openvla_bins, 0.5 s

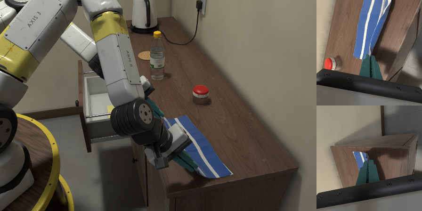R 93 167 779, 57 53 62, -74 66 12, 2. L 3 31 964, 62 59 52, -74 66 13, 2. Camera 884, 0 -80 -60

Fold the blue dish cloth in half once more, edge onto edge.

122 136 130 129 129 127 0 122 136 131 129 129 127 0
